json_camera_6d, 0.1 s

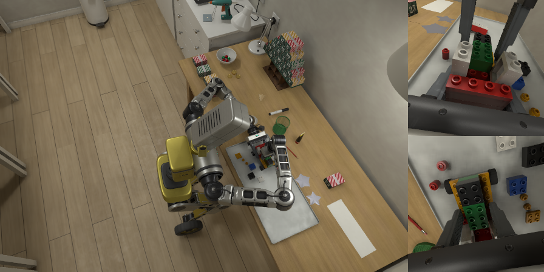R 348 112 1522, -5 42 91, -92 33 -21, 44. L 335 101 1567, 36 92 -14, -92 33 -20, 64. Base. Camera 1454, 2 -48 -88
{"right": {"position": [0.348, 0.112, 1.522], "rotation": [0.387, 0.845, -0.370, -0.921, 0.331, -0.207], "gripper": 0.044}, "left": {"position": [0.335, 0.101, 1.567], "rotation": [0.139, -0.206, -0.969, -0.922, 0.329, -0.202], "gripper": 0.064}, "base": [0.000, 0.000, 0.000]}

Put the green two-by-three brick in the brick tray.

{"right": {"position": [0.348, 0.112, 1.522], "rotation": [0.387, 0.845, -0.369, -0.921, 0.331, -0.206], "gripper": 0.004}, "left": {"position": [0.335, 0.101, 1.567], "rotation": [0.136, -0.208, -0.969, -0.922, 0.330, -0.201], "gripper": 0.053}, "base": [0.000, 0.000, 0.000]}
